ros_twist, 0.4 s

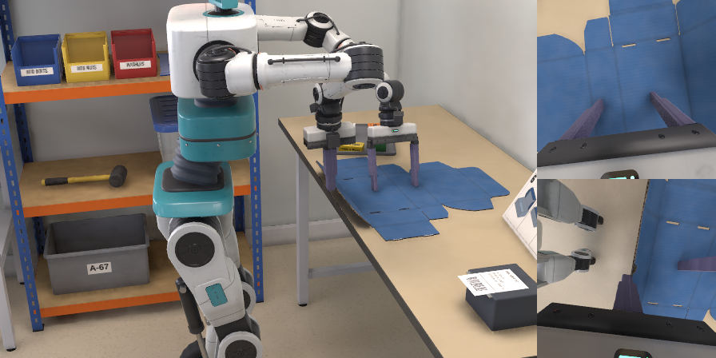R 333 -21 56, 4 0 -100, 99 13 4, 0. L 527 49 17, 4 -26 -96, -99 -13 0, 108. Base. Camera 26 -1814 857, 7 92 -40, 100 -9 -2

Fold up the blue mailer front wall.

right_twist: {linear: {x: 0.061, y: 0.008, z: 0.031}, angular: {x: 0.07, y: -0.50, z: 0.00}}
right_gripper: {position: 0.000}
left_twist: {linear: {x: 0.000, y: 0.000, z: 0.000}, angular: {x: 0.00, y: 0.00, z: 0.00}}
left_gripper: {position: 0.109}
cmd_vel: {linear: {x: 0.000, y: 0.000}, angular: {z: 0.000}}
